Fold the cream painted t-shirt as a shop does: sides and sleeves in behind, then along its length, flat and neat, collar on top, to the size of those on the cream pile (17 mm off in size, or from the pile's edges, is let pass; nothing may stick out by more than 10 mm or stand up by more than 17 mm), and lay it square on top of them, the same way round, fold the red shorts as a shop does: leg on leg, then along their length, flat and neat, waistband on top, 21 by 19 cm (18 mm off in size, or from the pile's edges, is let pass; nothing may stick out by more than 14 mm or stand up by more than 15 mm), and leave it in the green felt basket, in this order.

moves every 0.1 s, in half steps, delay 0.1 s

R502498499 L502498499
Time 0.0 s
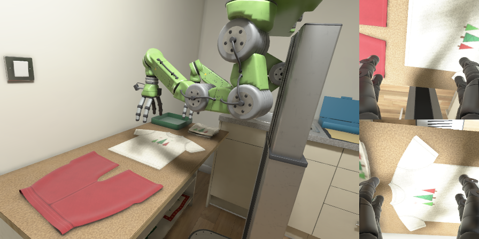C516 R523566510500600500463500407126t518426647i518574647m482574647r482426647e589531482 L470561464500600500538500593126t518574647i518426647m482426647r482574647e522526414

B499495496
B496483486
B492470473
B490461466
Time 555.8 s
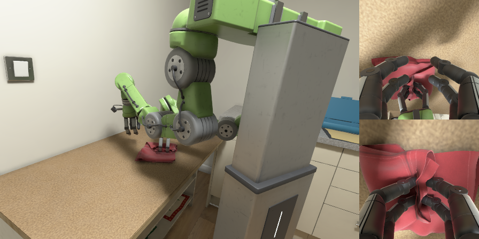C516 R489612482500600504503504400001t518492643i518509644m482509644r482491644e560564453 L449587481514597521497479598035t518525646i518475647m482475646r482525647e488554414

R505504503
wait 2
R503506502
hold
R504506500
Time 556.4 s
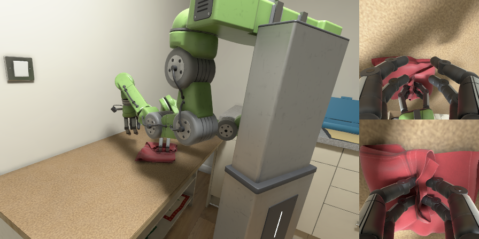C516 R489612482500600504503504400001t518491644i518509644m482509644r482491644e560564453 L449587481514597521497479598035t518525646i518475647m482475646r482525647e488554414

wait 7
R504504500501502498500
R504502500
R504498500503502499500 L499500497
R504494497504500500500 L498500495
R503490495506500501500t500518491 L499500493
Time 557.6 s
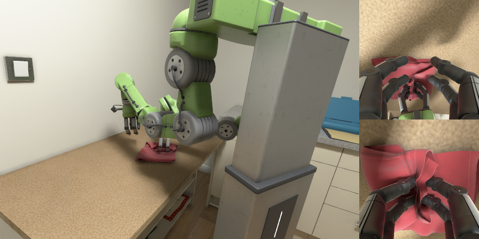C516 R490612482500600505502505400001t518491644i518508644m482509644r482491644e560564453 L448587481514597521497479598035t518525646i518475647m482475646r482525647e488554414

R503488495506500501500 L499498493
R503486490509500500500 L498500492
R502488488511500501500 L498500492
R503488483511500501500i500472483 L496502491499500497500
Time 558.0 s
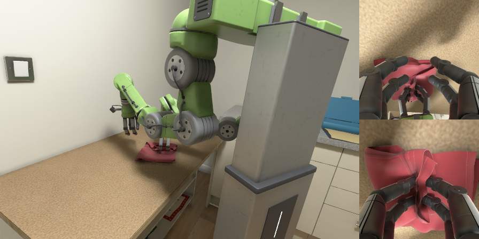C516 R490609481500599511502511401001t518491644i518508644m482509644r482491644e562564451 L447588479514597521497479598035t518525646i518475647m482475646r482525647e488555413

R504490481510500503500 L496500491
R502492480510498503500 L496500491
R504494481508498502500 L498500492
R503494483506500501500 L498502492
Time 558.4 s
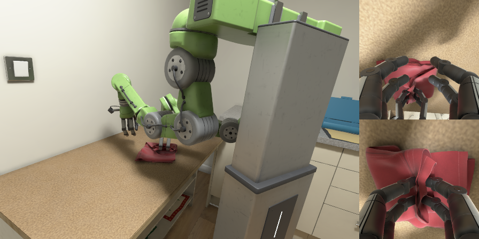C516 R490608477498598518502518402001t518491644i518508644m482509644r482491644e564565448 L446588478515597521497479598035t518525646i518475647m482475646r482525647e487554413

R503496483506500501500 L498500492
R502498485t500519490 L499500493
R502498488503500502500 L498500495
R502498492 L500500496
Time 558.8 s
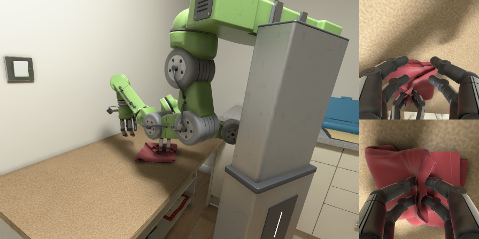C516 R490607474497598521502521402001t518491644i518508644m482509644r482491644e565566447 L445588476515597521497479598035t518525646i518475647m482475646r482525647e487554412

R504498493
Rm500471483 L501498498500502500500
hold
L503498499
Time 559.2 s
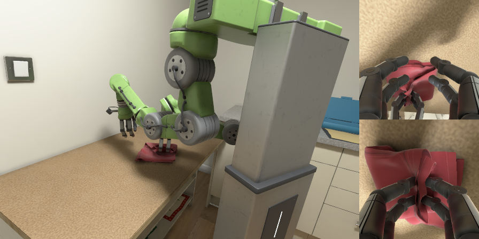C516 R490607473497597522502522403001t518491644i518508644m482509644r482491644e565566446 L445588476515597521498479598035t518525646i518475647m482475646r482525647e487554412

hold
hold
R501498498502498501500 L501498498
R502498497 L499498497501500498500
R501498494 L495498497
